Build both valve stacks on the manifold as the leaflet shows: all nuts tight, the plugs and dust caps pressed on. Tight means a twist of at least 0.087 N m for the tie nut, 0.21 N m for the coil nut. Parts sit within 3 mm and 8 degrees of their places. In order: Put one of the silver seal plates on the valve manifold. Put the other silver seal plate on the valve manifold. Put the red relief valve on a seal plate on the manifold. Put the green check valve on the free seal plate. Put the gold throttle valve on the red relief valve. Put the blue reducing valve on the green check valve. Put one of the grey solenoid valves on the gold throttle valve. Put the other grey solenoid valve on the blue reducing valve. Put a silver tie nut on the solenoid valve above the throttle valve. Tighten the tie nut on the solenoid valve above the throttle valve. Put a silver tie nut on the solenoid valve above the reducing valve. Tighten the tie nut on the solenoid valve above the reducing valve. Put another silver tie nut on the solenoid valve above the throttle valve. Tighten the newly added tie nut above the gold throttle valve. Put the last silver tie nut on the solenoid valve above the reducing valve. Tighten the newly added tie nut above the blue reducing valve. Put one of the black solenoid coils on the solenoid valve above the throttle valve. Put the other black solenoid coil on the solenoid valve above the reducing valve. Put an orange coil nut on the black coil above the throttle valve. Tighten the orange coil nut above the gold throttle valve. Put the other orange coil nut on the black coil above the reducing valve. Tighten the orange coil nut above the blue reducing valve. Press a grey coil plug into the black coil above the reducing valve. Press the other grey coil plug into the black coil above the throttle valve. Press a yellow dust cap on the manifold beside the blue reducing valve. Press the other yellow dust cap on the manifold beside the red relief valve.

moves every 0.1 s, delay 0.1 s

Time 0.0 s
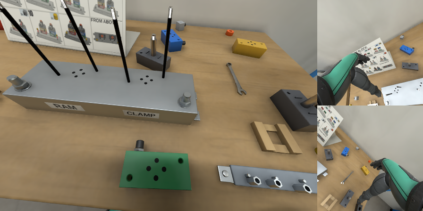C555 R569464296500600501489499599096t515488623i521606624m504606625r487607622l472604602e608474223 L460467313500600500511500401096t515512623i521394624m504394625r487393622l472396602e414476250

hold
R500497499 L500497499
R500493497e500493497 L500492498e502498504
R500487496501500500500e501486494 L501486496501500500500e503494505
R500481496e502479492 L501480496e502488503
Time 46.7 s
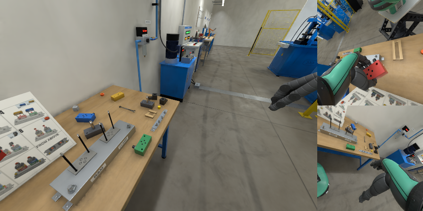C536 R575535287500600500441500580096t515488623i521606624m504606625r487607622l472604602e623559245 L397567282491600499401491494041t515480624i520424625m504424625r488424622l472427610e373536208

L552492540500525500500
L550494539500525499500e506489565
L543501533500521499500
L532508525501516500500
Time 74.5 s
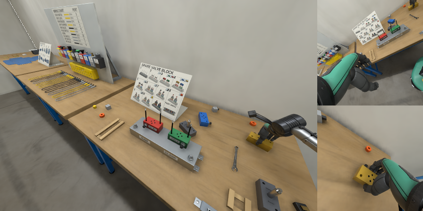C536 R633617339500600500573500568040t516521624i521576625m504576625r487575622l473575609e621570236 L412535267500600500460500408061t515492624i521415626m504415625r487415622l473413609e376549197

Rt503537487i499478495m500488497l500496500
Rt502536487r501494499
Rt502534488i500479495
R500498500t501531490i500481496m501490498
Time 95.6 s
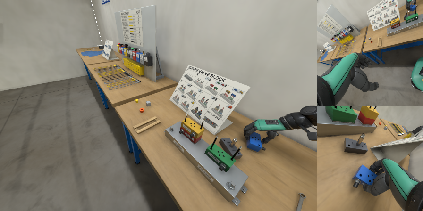C536 R623612337500600500414501551040t516520624i521575625m504575625r487575622l472574609e625548249 L412535267500600500460500408061t515492624i521415626m504415625r487415622l473413609e376549196

R500454500t499522495i500487498m500494499
R500460500
R500471500t499523494
R500481500
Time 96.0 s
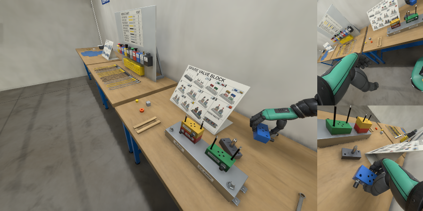C536 R624595337501600500414501551041t516519624i521575626m504575625r487574622l472574609e626543248 L412535267500600500460500408061t515492624i521415626m504415625r487415622l473413609e376549196

hold
R500496499
Rt499525494i500486497l501499500
hold
hold
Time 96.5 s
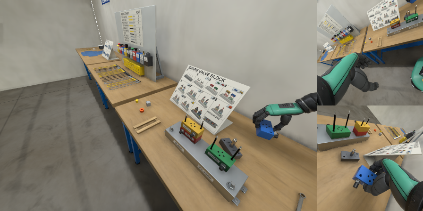C536 R624592337500600500414500551041t515519624i521575626m504575625r487574622l473574609e626543247 L412535267500600500460500408061t515492624i521415626m504415625r487415622l473413609e376549196

B499501493
R499498500l499500500 B497503480
B496505465
B494506452
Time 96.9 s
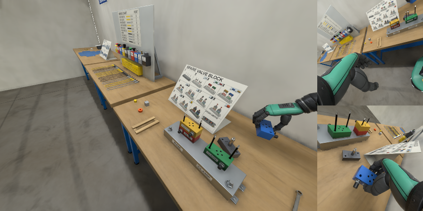C536 R623592337500600500414501551041t515519624i521575626m504575625r487575622l472574609e626543245 L412535267500600500460500408061t515492624i521415626m504415625r487415622l473413609e375549198

B493508441
B492510432
R500498499 B491511426
B491510424
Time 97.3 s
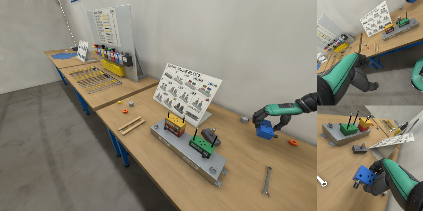C536 R623592337500600500414500551041t515519624i521575626m504575625r487575622l472574609e626543243 L412535267500600500460500408061t515492624i521415626m504415625r487415622l473413609e375549199

B491510425
B491510428
B492509435
B494508445
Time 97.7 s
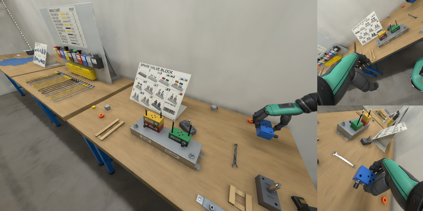C536 R624592337500600500414500551041t515519624i521575626m504575625r487575622l472574609e626543244 L412535267500600500460500408061t515492624i521415626m504415625r487415622l473413609e375549199

B495506457
B496504470
B498502485
B499501490
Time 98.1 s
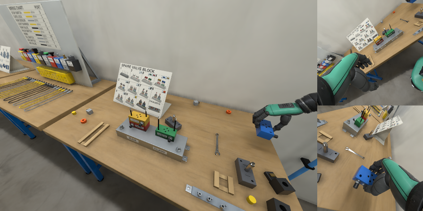C536 R624592337500600500414500551041t515519624i521575626m504575625r487575622l472574609e626543247 L412535267500600500460500408061t515492624i521415626m504415625r487415622l473413609e376549197

B500500483
B501500468
B501500454
B500500442
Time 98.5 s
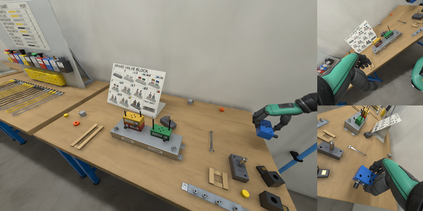C536 R624592337500600500414501551041t515519624i521575626m504575625r487575622l472575609e627543245 L412535267500600500460500408061t515492624i521415626m504415625r487415622l473413609e376549199

B500500433
B501500427
B501500424
B501500425
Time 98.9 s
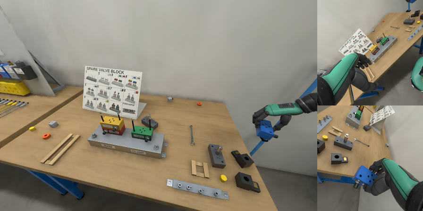C536 R624592337500600500414500551041t515519624i521575626m504575625r487575622l472575609e627543244 L412535267500600500460500408061t515492624i521415626m504415625r487415622l473413609e375549200

B501500429
B501500437
B500500447
B500500460
